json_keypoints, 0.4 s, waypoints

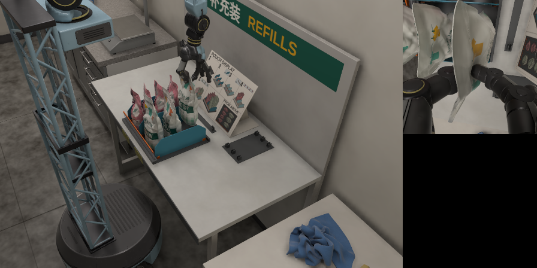R 480 -174 326, -16 2 -99, 98 -8 -16, 0, tips 0 -13 175, 30 95 176, 0 11 178, -30 94 176. Camera -361 -1431 1301, 44 61 -66, 81 -59 0
{"arm": {"points": [499.8, -176.0, 444.1, 470.3, -172.9, 327.4, 490.4, -174.6, 324.1], "thumb": [0.0, -13.0, 174.9], "index": [30.3, 94.9, 176.3], "middle": [0.0, 10.7, 177.7], "ring": [-30.3, 94.4, 176.2]}}

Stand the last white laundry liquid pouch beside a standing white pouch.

{"arm": {"points": [494.3, -175.6, 382.4, 465.5, -172.9, 265.5, 485.2, -174.6, 262.4], "thumb": [0.0, -0.1, 168.9], "index": [30.3, 95.4, 176.0], "middle": [0.0, -10.9, 166.8], "ring": [-30.3, 94.9, 176.1]}}
